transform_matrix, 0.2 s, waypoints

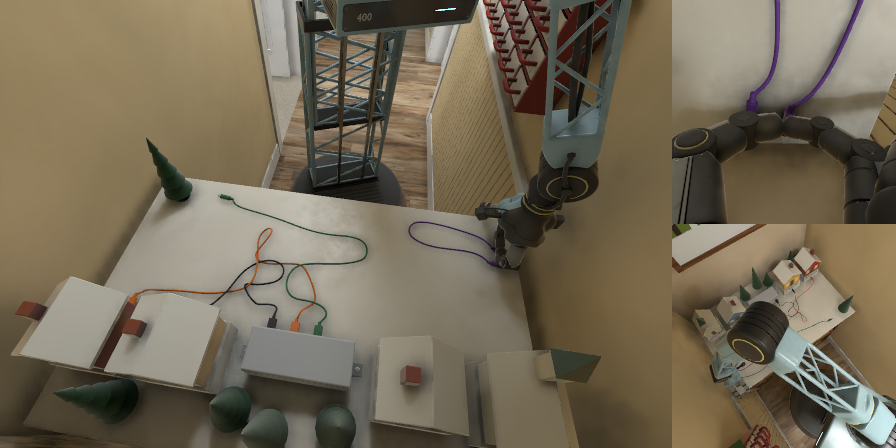R 676 163 19, 2 5 -100, -91 42 0, 0, tips 0 -12 158, 30 122 159, 0 8 159, -30 120 161. Base. Camera 923 -321 676, -52 15 -84, 24 97 2
matrix: -0.420 -0.908 0.019 0.676 -0.906 0.420 0.051 0.163 -0.054 0.004 -0.999 0.019; gripper: 0.000; thumb: 0.000 -0.012 0.158; index: 0.030 0.122 0.159; middle: 0.000 0.008 0.159; ring: -0.030 0.120 0.161
base: 0.000 0.000 0.000

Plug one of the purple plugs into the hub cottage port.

matrix: -0.432 -0.901 0.019 0.672 -0.900 0.433 0.049 0.164 -0.053 0.004 -0.999 0.017; gripper: 0.001; index: 0.030 0.123 0.159; middle: 0.000 0.007 0.160; ring: -0.030 0.121 0.160
